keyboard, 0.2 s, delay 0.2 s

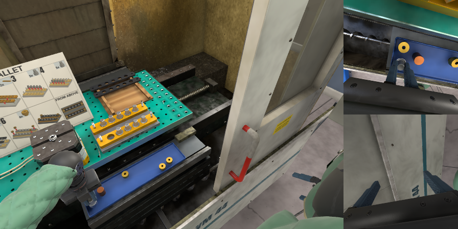R 512 843 405, -47 58 67, 36 81 -45, 110. L -308 682 296, 0 100 0, 83 0 56, 16. Base. Camera 1568, -3 70 72, 100 4 0

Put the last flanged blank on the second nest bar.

L> d6 r40 w15 x16
